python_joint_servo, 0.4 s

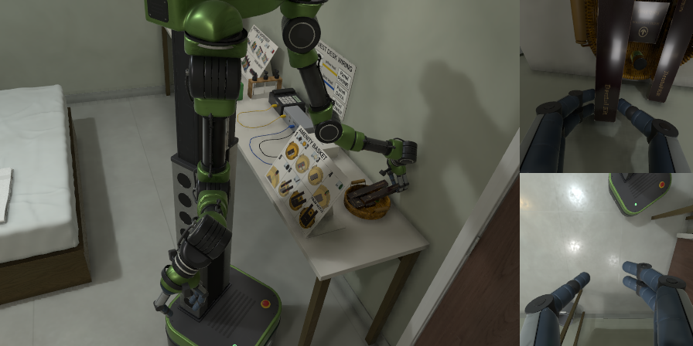R joints 54 -7 127 -36 -99 -127, 223 -530 324, 0 0 -100, 50 87 0, 45, tips 0 -32 145, 12 31 146, -12 31 146. L joints 32 18 63 -37 -82 -58, 495 554 126, 26 15 -95, -78 62 -12, 25, tips 0 21 145, 12 -21 146, -12 -21 147. Torso joints 843. Base. Camera 626 -951 1208, -37 69 -62, 84 53 8
right.servo_j([0.950, -0.128, 2.224, -0.636, -1.726, -2.220])
right.gripper.move(0.045)
right.move_thumb(0.000, -0.032, 0.145)
right.move_index(0.012, 0.031, 0.146)
right.move_middle(-0.012, 0.031, 0.146)
left.servo_j([0.558, 0.313, 1.097, -0.642, -1.423, -1.006])
left.gripper.move(0.025)
left.move_thumb(0.000, 0.021, 0.145)
left.move_index(0.012, -0.021, 0.146)
left.move_middle(-0.012, -0.021, 0.147)
torso.move(0.843)
base.move(0.000, 0.000, 0.000)

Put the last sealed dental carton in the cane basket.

left.servo_j([0.558, 0.355, 0.913, -0.669, -1.303, -0.921])
left.gripper.move(0.011)
left.move_thumb(0.000, 0.006, 0.139)
left.move_index(0.012, -0.008, 0.142)
left.move_middle(-0.012, -0.005, 0.142)
